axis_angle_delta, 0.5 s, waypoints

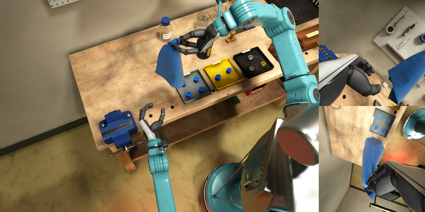R 567 -197 1326, 91 42 0, -7 16 -98, 0, tips 11 41 124, 21 47 124, 2 50 125. L 589 -37 1098, -8 -100 -5, -100 8 3, 38, tips 15 -22 124, 21 -74 125, 4 -76 125. Camera 406 324 1919, 19 -41 -89, -93 -37 -3

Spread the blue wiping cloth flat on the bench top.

right position: -3.6 0.2 1.3; rotation: 0.00 0.00 1.00 21.7; thumb: 0.9 3.6 -2.0; index: -0.4 -2.3 -1.3; middle: 0.3 -1.4 -0.8
left position: -1.9 -0.6 0.7; rotation: -0.52 0.02 -0.85 2.6; gripper: 4.2; thumb: 0.0 0.3 0.1; index: 0.0 -0.1 0.1; middle: 0.0 0.1 0.0
